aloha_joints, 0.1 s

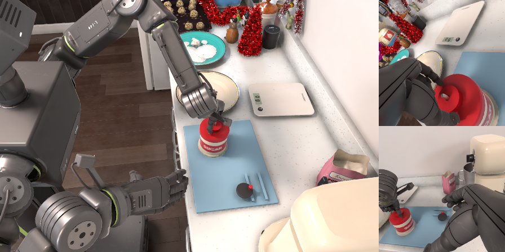R joints 51 87 -16 140 -80 55 -101, 381 -176 284, 6 76 -65, 100 -5 4, 81, tips 13 -10 103, 18 89 104, 3 90 105, -11 90 102, -24 88 86. L joints 131 7 -135 97 103 -79 134, 523 99 117, 0 -1 -100, -46 -89 1, 33, tips 12 -8 104, 13 -71 105, 5 -36 62, -8 -34 55, -18 -32 50. Torso joints 705. Base. Camera 439 -471 784, 1 64 -77, 100 -1 0
[2.284, 0.123, -2.359, 1.694, 1.805, -1.375, 2.334, 0.41, 0.012, -0.008, 0.104, 0.013, -0.071, 0.105, 0.005, -0.036, 0.062, -0.008, -0.034, 0.055, -0.018, -0.032, 0.050, 0.882, 1.519, -0.279, 2.442, -1.399, 0.961, -1.768, 1.00, 0.013, -0.010, 0.103, 0.018, 0.089, 0.104, 0.003, 0.090, 0.105, -0.011, 0.090, 0.102, -0.024, 0.088, 0.086, 0.705, 0.000, 0.000, 0.000]

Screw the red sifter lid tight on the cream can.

[2.282, 0.029, -2.425, 1.588, 1.970, -1.420, 2.431, 0.41, 0.012, -0.007, 0.104, 0.012, -0.071, 0.105, 0.005, -0.036, 0.062, -0.008, -0.034, 0.054, -0.017, -0.032, 0.049, 0.879, 1.523, -0.280, 2.445, -1.400, 0.955, -1.767, 1.00, 0.013, -0.010, 0.103, 0.018, 0.089, 0.104, 0.003, 0.089, 0.105, -0.011, 0.090, 0.102, -0.024, 0.088, 0.086, 0.706, 0.000, 0.000, 0.000]
